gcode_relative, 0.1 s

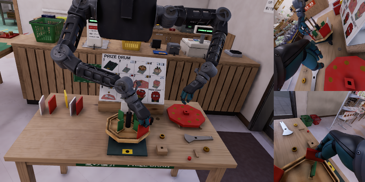R 471 125 943, -20 22 -95, 81 58 -3, 3, tips 14 36 125, 23 52 126, 6 55 125, -10 43 56. L 282 388 972, 0 0 -100, -48 88 0, 16, tips 15 -31 124, 24 -62 125, 6 -62 125, -10 -40 66. Base. Camera 1208 -11 1516, -88 9 -47, 5 99 10

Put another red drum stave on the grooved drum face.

T1 G91 G1 X-0.2 Y-0.3 Z-2.1 A0.0 B0.0 C0.0 S0.0
